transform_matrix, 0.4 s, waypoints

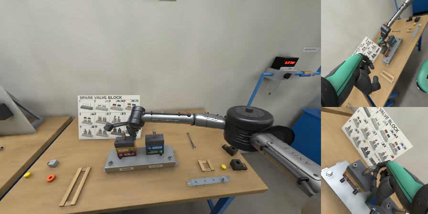R 547 81 160, 0 -1 -100, 95 32 0, 0, tips 19 37 106, 23 57 107, 7 44 64, -10 41 57, -22 41 52. L 270 329 446, 0 0 -100, -86 51 0, 12, tips 17 -28 106, 17 -67 108, 6 -44 74, -10 -40 66, -21 -39 59. Base. Camera 115 -10 600, 85 -10 -52, -11 -99 1
right matrix: -0.318 0.948 -0.002 0.547 0.948 0.318 -0.008 0.081 -0.007 -0.005 -1.000 0.160; gripper: 0.000; thumb: 0.019 0.037 0.106; index: 0.023 0.057 0.107; middle: 0.007 0.044 0.064; ring: -0.010 0.041 0.057; little: -0.022 0.041 0.052
left matrix: -0.506 -0.862 -0.001 0.270 -0.862 0.506 -0.003 0.329 0.003 -0.001 -1.000 0.446; gripper: 0.012; thumb: 0.017 -0.028 0.106; index: 0.017 -0.067 0.108; middle: 0.006 -0.044 0.074; ring: -0.010 -0.040 0.066; little: -0.021 -0.039 0.059
base: 0.000 0.000 0.000

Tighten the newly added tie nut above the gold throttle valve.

right matrix: 0.405 0.914 -0.006 0.545 0.914 -0.405 -0.009 0.082 -0.011 -0.002 -1.000 0.161; thumb: 0.020 0.048 0.099; index: 0.020 0.047 0.101; middle: 0.007 0.045 0.063; ring: -0.010 0.044 0.055
left matrix: -0.506 -0.862 -0.001 0.270 -0.862 0.506 -0.002 0.329 0.002 -0.001 -1.000 0.446; index: 0.017 -0.066 0.108; middle: 0.006 -0.044 0.075; ring: -0.010 -0.040 0.065
